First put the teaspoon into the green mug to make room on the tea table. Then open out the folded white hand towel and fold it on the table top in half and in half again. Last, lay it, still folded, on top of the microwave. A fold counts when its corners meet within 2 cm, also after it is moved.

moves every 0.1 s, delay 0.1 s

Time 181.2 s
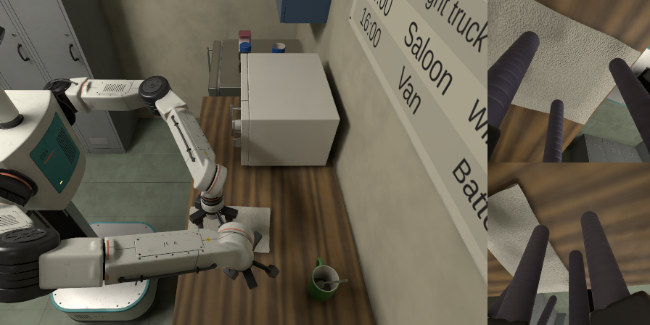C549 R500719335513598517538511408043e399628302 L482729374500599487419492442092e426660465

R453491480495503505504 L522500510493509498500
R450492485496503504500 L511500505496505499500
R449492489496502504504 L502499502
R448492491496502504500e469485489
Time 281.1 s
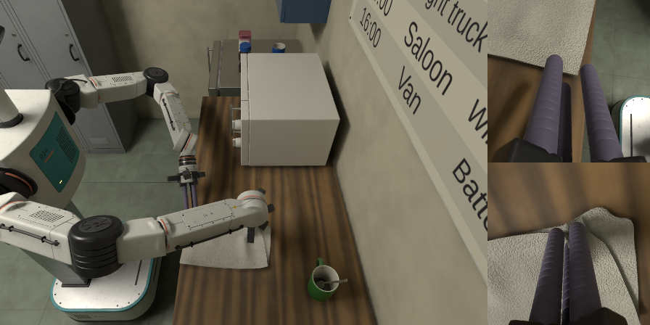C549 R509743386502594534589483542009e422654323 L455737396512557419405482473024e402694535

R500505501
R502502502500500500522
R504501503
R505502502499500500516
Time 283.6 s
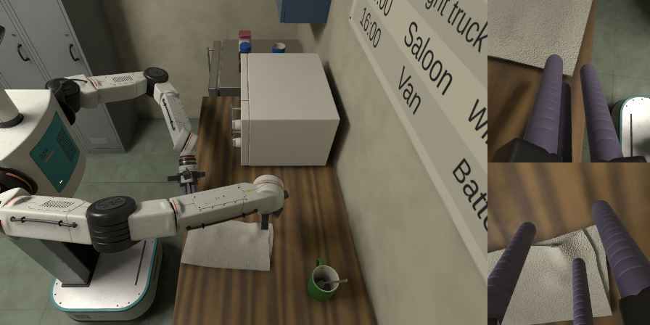C549 R519731391502594534589483542068e426654337 L455737396512557419405482473024e402694535

R498499498
hold
hold
hold
R492505499500498499496 L500494510506499501500
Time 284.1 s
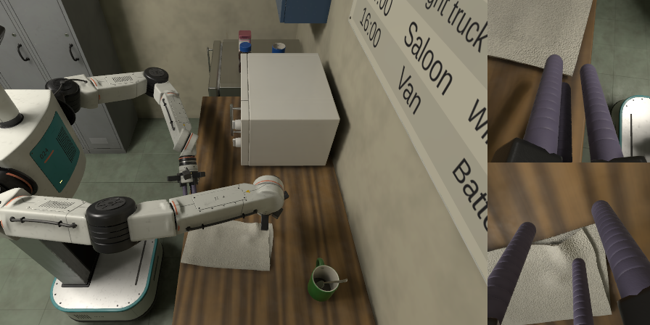C549 R519731391502594534589483541068e426654336 L455737396512557419405482473024e402694535

R485511498500496499491 L503488521511498502531
R481513497500495500500 L515489523514498503500e509476497
R482514497500495500495 L528493522516498503540e515478488
R488515498500496500500 L538496521516498503540e520477480
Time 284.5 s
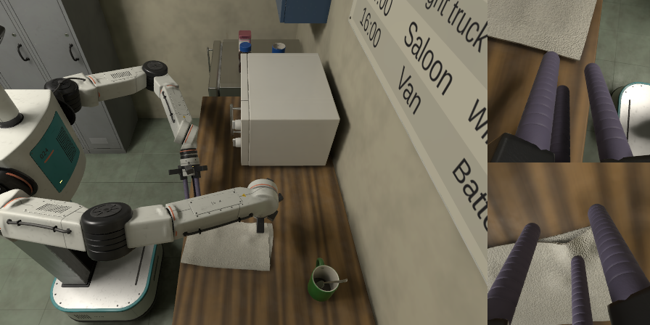C549 R513736390500594534587483547058e424654329 L460733405512570430407484467059e406683534

R493515498 L541497519516498503540e521479476
R496513500 L533498515513498502529
R498510500500500500507 L522497511509498501500
R499504501 L510498506
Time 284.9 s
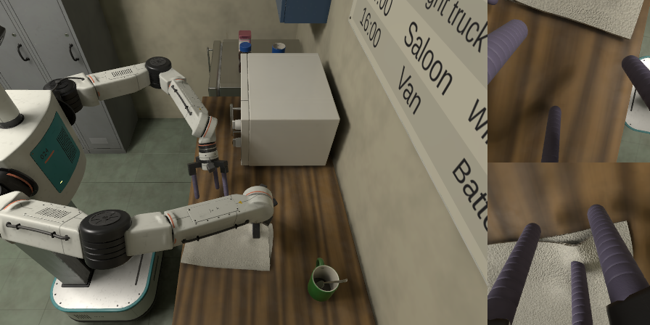C549 R511742390499594534585483549058e424656328 L476732412511584446409487461110e412675526

R501502502500500500514 L502499502
R502503502 L500500501
R502503502500500500507
R502502502
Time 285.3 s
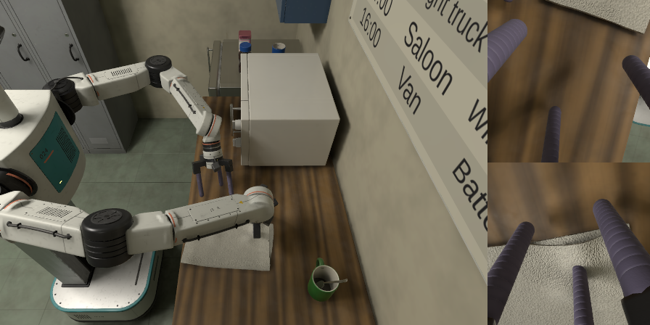C549 R512742390499594534585483549075e424657330 L478732413511585448409488461110e413675526

R502503501500500500503
R501503501
R500503501
hold
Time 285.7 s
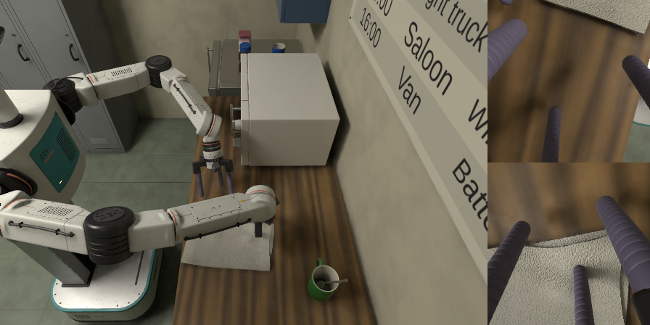C549 R513742391499594534586483549079e425658332 L478732413511585448409488461110e413675526

R500501501
R500495501
R499488500
R499483500
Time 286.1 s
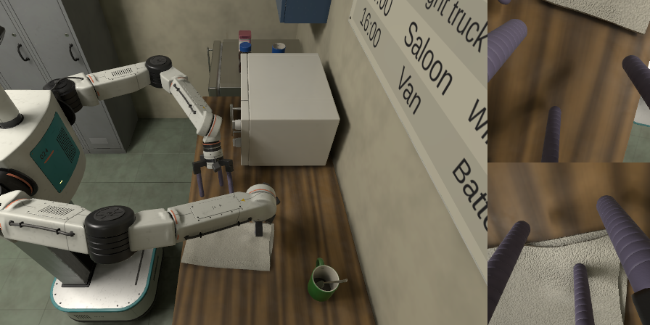C549 R513740391499594534585483549080e425656331 L478732413511585448409488461110e413675526

R498482500
R498489500
R498496500
hold
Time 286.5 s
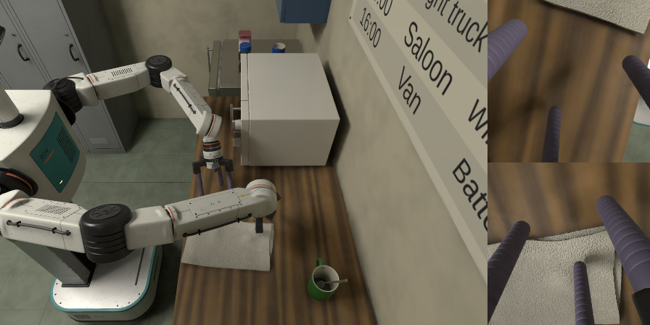C549 R513735391499594534585483549080e424654331 L478732413511585448409488461110e413675526

hold
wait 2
L499499499
hold
R499499501 L499500499
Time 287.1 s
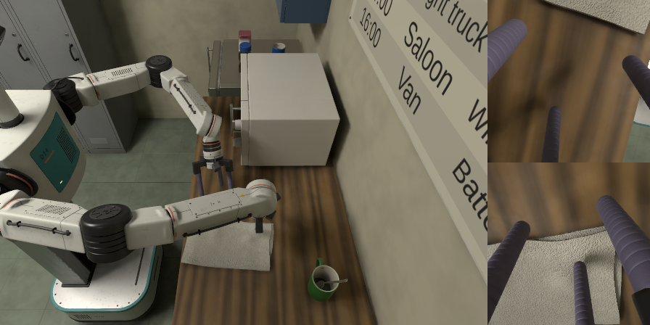C549 R513735391499594534585483549080e424654331 L478732413511585448409488461110e413675526

hold
hold
hold
R488495496499503499500 L495497507500504500500
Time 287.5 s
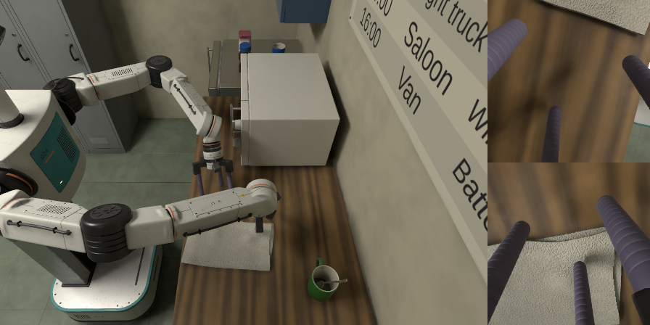C549 R513735391499594534585483549080e424654331 L478732413511585448409488461110e413675526

R478492492498506497500e488480475 L490496513500509500500
R473491490498507496500e485476473 L489496514501510500500
R471493491497508496500e484479475 L491497511501508500500
R471495490497509497500 L493498510500506500500
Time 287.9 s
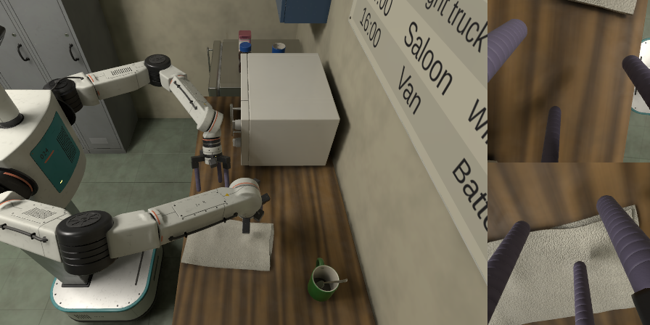C549 R502732388508595530589479540080e417643318 L474731419505585448405488473110e410675529

R470499489497510496500 L495499507500505500500
R467502489496512495500
R465503488495513495497
R464503487495514495500
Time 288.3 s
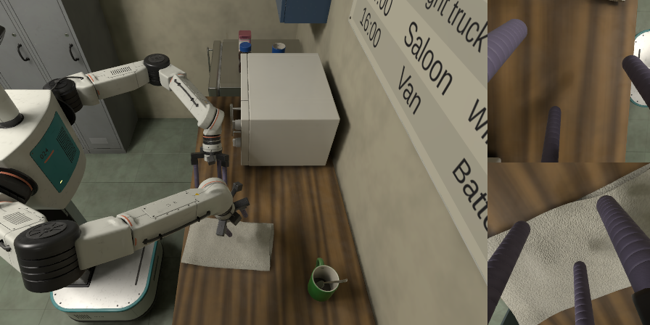C549 R488733382520595522593474525080e407633308 L473731420502585447403488477110e410675530

R465504487495514495500
R465504488495513495500
R465504488496513495500
R465504487496514495500
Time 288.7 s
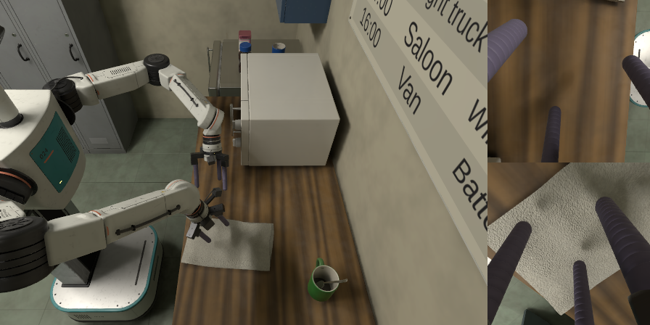C549 R473735377532594511594467508077e399623306 L473731420502585447403488477110e410675530

R464504487495514495500
R467503488495513496500
R473502490496511496500 L499499501
R481502493497508497500
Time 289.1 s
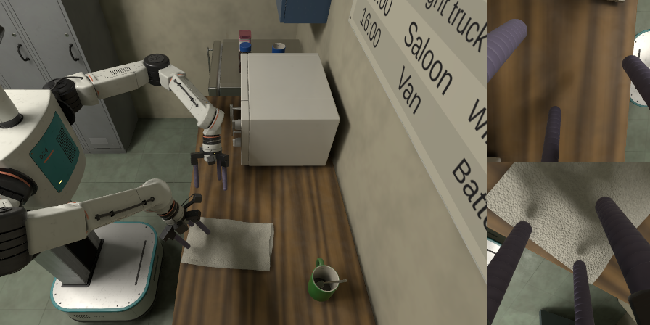C549 R459737371540592498591460492077e394616307 L473731420502585447403488477110e410675530

R491500497
hold
hold
R499500500
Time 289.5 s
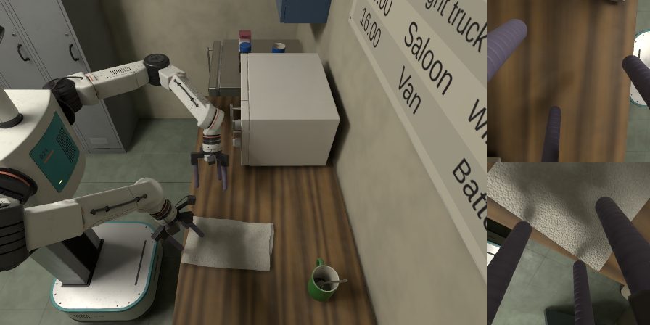C549 R457737371541591495591459490077e394616308 L473731420502585448403488477110e410675530

hold
R498503501
R497510502500500502500
R497514502500500503500
R498514502501500502500e511516497
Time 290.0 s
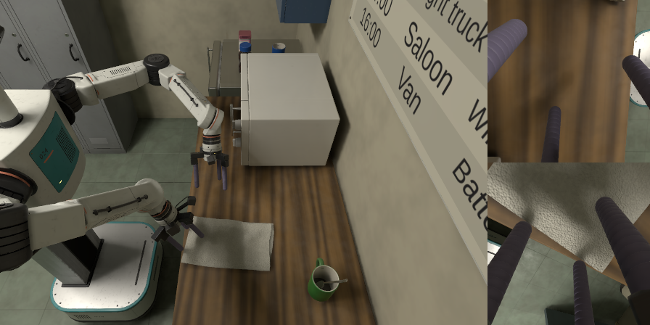C549 R456740371539592495591461490077e397618309 L473731420502585448403488477110e410675530

R499513501501500501500e510519494
R499511500e508516495
R496509501500499499497e507524487
R493505502499500495500e504543470 Le501505498
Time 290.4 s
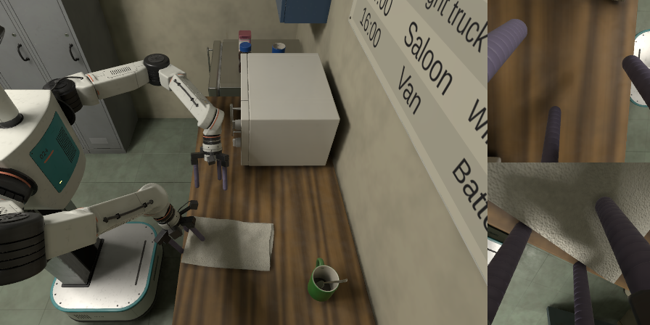C549 R456746372538593496592462490077e400626304 L473731420502585448403488477110e410675530

R491504500499500492500e501552467
R491503499499500491496e499546474 L499500499
R490503499499500489500e498544479
R488504500499500488500e498545482
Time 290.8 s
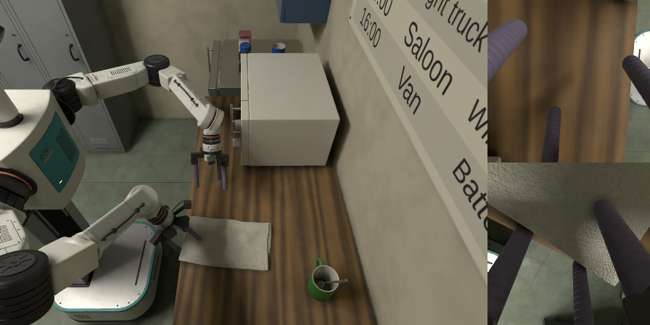C549 R454746372550587495586450491071e399646292 L473731420502585448403488477110e410676530

R487503501498501487496e501543488
R487503501498501486500e502538492
R489502501499500488484e500532495
R494498501499500494500e499520496
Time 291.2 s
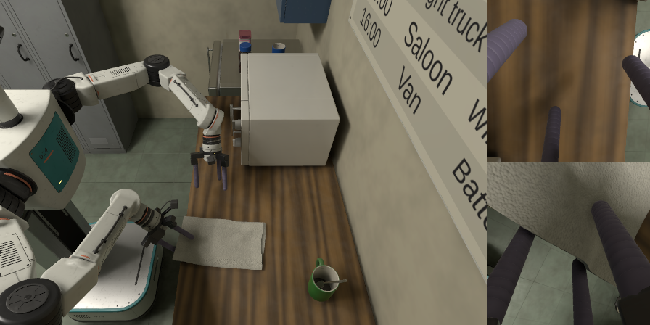C549 R449747372567574493574433491063e399661287 L473731420502585448403488477110e410676530

R498496500499500499481e498510497
R501495500e497505496
R502494499500500500490e496505496
R502493499500500500490e496505496
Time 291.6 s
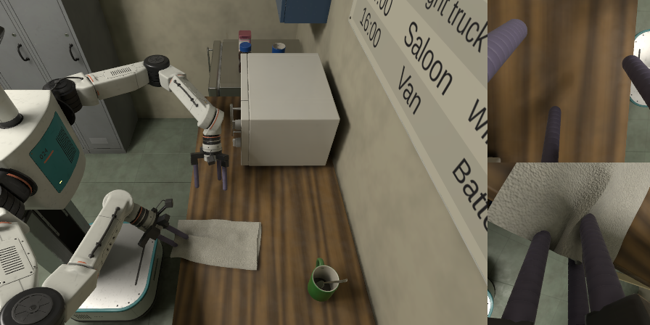C549 R449745372569572492571431492031e397665286 L473731420502585448403488477110e410676530

R502493500500500500490e497503496
R501493500500500500490e498504499
R501494500500500500490e497505497
R500497500500500500491
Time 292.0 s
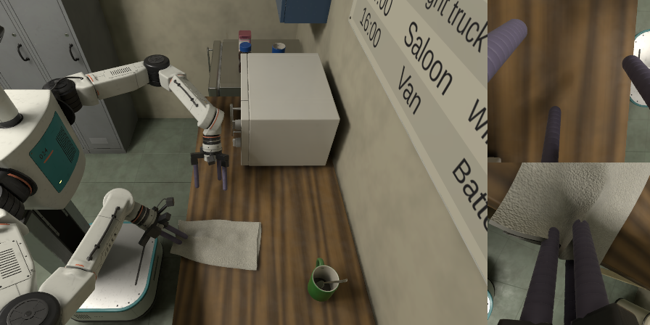C549 R450742372569572492572431492014e395666284 L473731420502585448403488477110e410676530

R499496500500500501493
R498487501501500506493e495498496
R497479501501500510494e493495494
R497475500501500512500e494489496
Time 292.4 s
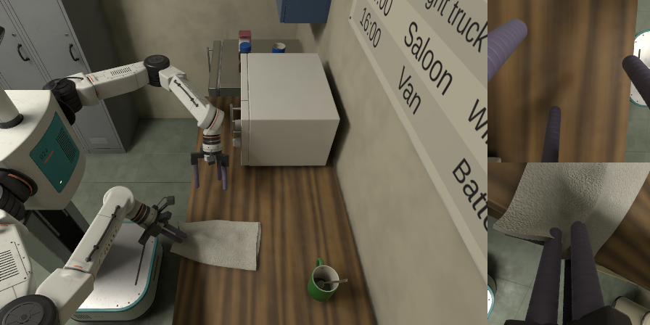C549 R450738372564576493576435491012e393665283 L473731420502585448403488477110e410676530

R497474500502500514500
R496473501502500515500
R496472501502500514500
R495473501501500514500
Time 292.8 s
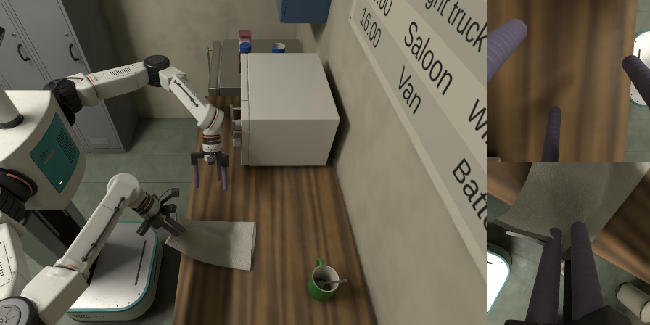C549 R449727372547588495588453490012e391659282 L473731420502585448403488477110e410677530

R494473501501500515500
R494473501502500516500e504482507
R494473501502500515500
R494476501501500513500
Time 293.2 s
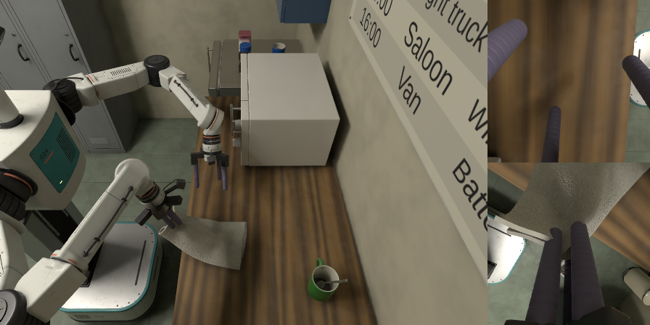C549 R447715372526597497596474489012e392651284 L473731420502585448403488477110e410676530

R495482501501500510500
R497490501501500505500
hold
R499499500
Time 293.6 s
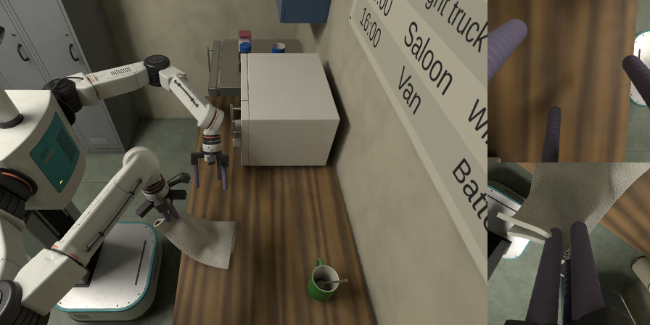C549 R446709373514599499598486489012e393649285 L473731420502585448403488477110e410677530

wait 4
R500500500
hold
R499499501
hold
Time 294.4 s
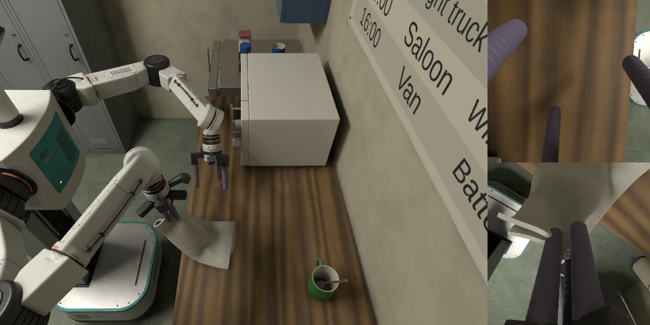C549 R446709373514599499598486489012e393649286 L473731420502585448403488477110e410677530

hold
R507502499501500507500
R517505498501499513500
R522506498502499515500
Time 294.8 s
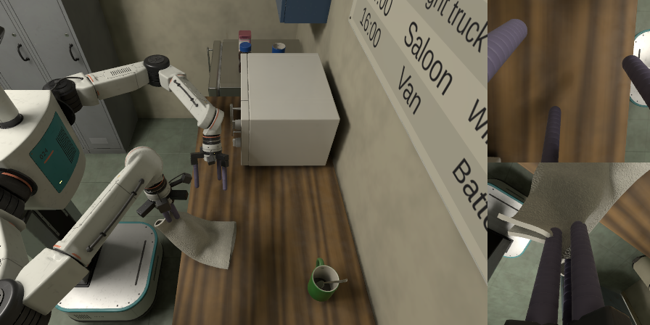C549 R448709372507600499599493489012e397649288 L473731420502585448403488477110e410677530

R523506498502500516500
R523506498502500516500
R522506498502500516500
R522507497502500516500
